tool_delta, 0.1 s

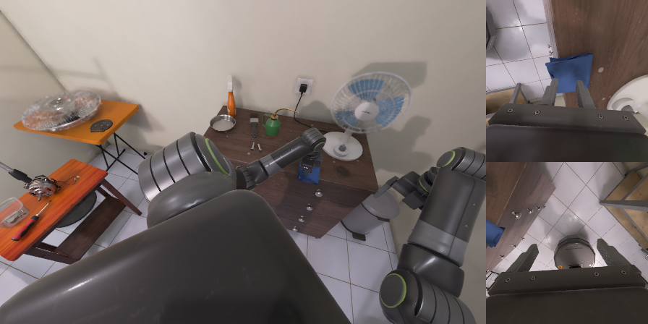R 456 489 217, 0 100 0, 48 0 -88, 110. L 290 614 470, 24 96 14, 44 -24 87, 33. Camera 1468, 0 77 64, 100 0 0

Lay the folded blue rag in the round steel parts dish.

R500500500 L506490491488492510502
